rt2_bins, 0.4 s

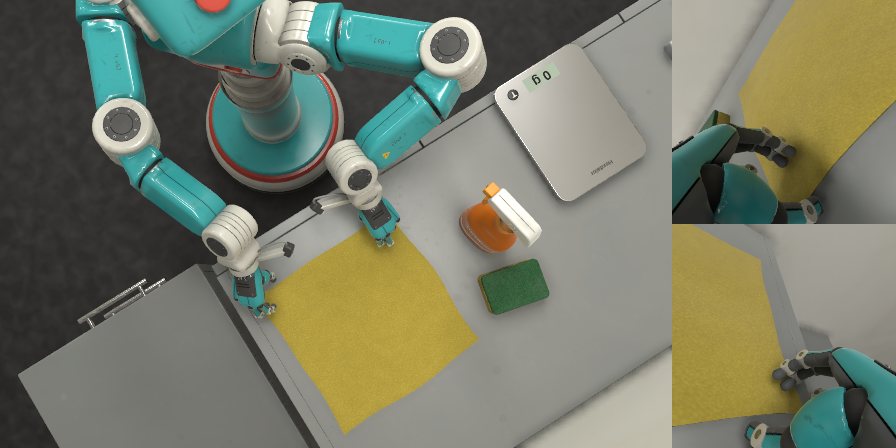R 441 176 12, -1 31 -95, 99 11 2, 32, tips 10 10 82, 16 52 83, 4 52 82, -6 26 44, -14 26 40. L 302 313 13, 2 2 -100, -68 -74 -3, 31, tips 10 -10 82, 16 -52 83, 4 -51 83, -7 -26 43, -14 -25 39. Camera 387 272 1008, -8 -2 -100, -22 97 0

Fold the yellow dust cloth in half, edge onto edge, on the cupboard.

0 127 127 125 128 128 128 124 128 128 128 128 128 128 128 128 128 128 128 128 128 128 128 127 128 125 128 128 128 127 128 128 128 128 128 128 128 128 128 128 128 128 128 128 128
